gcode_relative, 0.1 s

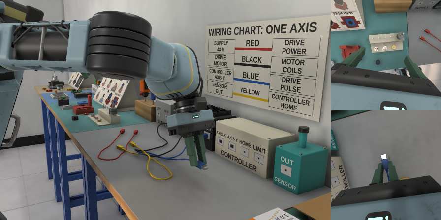R 478 -408 66, 1 -34 -94, -100 -4 0, 15. L 403 384 213, 40 -13 -91, -31 -95 0, 110. Base. Camera 78 -989 350, 46 86 -22, 88 -47 0

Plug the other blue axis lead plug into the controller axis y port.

T1 G91 G1 X4.2 Y3.5 Z3.7 A0.0 B0.0 C3.9 S0.0
